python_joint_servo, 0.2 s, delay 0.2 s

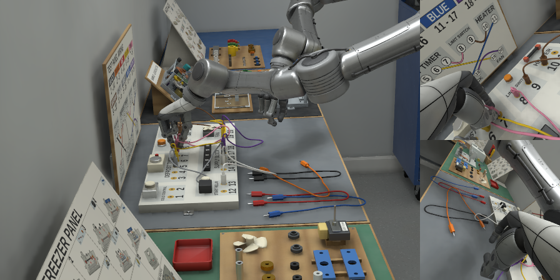R joints 67 50 -89 123 41 -44 46, 538 -26 98, 0 -1 -100, 52 85 0, 12, tips 16 31 122, 18 71 124, 7 47 80, -11 44 71. L joints 66 17 -69 58 41 -51 49, 822 0 60, 1 -1 -100, -97 26 -1, 0, tips 17 -39 134, 17 -61 136, 7 -49 68, -11 -47 60. Torso joints 802. Base. Camera 664 1831 734, 3 -94 -34, -100 -2 -5
right.servo_j([1.176, 0.873, -1.558, 2.149, 0.709, -0.774, 0.803])
right.gripper.move(0.012)
right.move_thumb(0.016, 0.031, 0.122)
right.move_index(0.018, 0.071, 0.124)
right.move_middle(0.007, 0.047, 0.080)
right.move_ring(-0.011, 0.044, 0.071)
left.servo_j([1.147, 0.303, -1.201, 1.020, 0.712, -0.898, 0.862])
left.gripper.move(0.000)
left.move_thumb(0.017, -0.039, 0.134)
left.move_index(0.017, -0.061, 0.136)
left.move_middle(0.007, -0.049, 0.068)
left.move_ring(-0.011, -0.047, 0.060)
torso.move(0.802)
base.move(0.000, 0.000, 0.000)

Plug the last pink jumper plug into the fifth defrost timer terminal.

right.servo_j([1.176, 0.872, -1.559, 2.147, 0.711, -0.772, 0.801])
right.move_thumb(0.016, 0.030, 0.122)
right.move_index(0.018, 0.072, 0.124)
left.servo_j([1.144, 0.295, -1.203, 1.006, 0.711, -0.890, 0.859])
left.move_thumb(0.021, -0.075, 0.116)
left.move_index(0.025, -0.022, 0.114)
left.move_middle(0.007, -0.048, 0.068)
left.move_ring(-0.011, -0.046, 0.061)
